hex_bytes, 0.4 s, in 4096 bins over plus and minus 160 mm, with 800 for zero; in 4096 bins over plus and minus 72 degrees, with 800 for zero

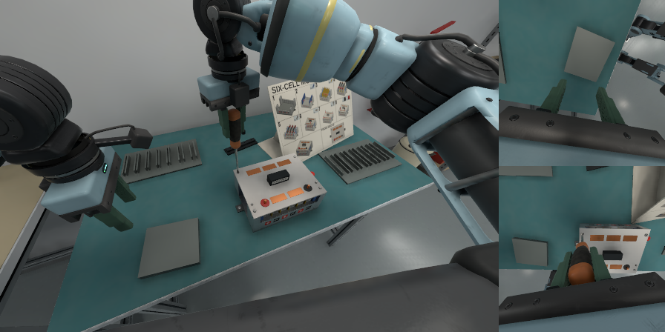R -38 231 336, -1 100 1, 82 0 57, 29. L -232 285 153, 0 100 -1, 35 -1 -94, 52. Base. Head -9 47. Camera 478, 0 73 68, 100 0 0

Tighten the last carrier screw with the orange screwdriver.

7F381F8037D8801D2FFFF800800800800800800863800800800800800
